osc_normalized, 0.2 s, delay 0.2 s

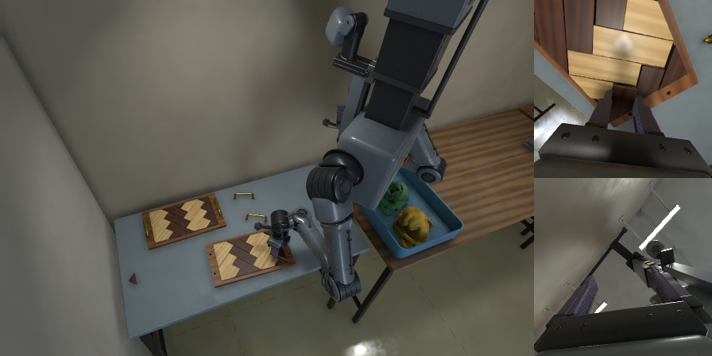R 210 -232 543, 17 13 98, -8 99 -12, 94. L 190 227 53, 0 0 -100, 13 -99 0, 38. Camera -145 854 1305, 36 -55 -75, -82 -58 4

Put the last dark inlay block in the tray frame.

[0.001, 0.001, 0.000, 0.000, 0.000, 0.001, -1.00, -0.006, -0.012, -0.013, 0.000, 0.000, 0.001, 0.29]
